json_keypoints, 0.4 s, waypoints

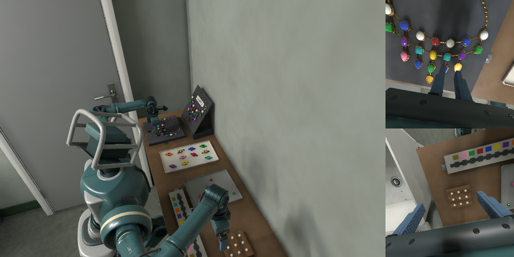R 353 -326 237, 0 0 -100, 0 100 0, 110. L 292 551 60, 1 0 -100, 1 -100 0, 20. Base. Camera 157 -792 1124, 21 75 -63, 95 -31 -5
{"right": {"points": [353.1, -325.6, 356.9, 353.1, -390.6, 236.9, 353.1, -260.6, 236.9]}, "left": {"points": [290.4, 550.5, 180.2, 291.7, 530.6, 60.2, 291.4, 570.9, 60.3]}, "base": [0.0, 0.0, 0.000]}

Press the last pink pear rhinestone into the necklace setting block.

{"right": {"points": [353.2, -325.7, 356.8, 353.2, -390.6, 236.8, 353.2, -260.6, 236.8]}, "left": {"points": [327.2, 413.3, 185.8, 329.4, 391.6, 66.0, 325.5, 433.2, 65.7]}, "base": [-0.1, 0.2, 0.000]}
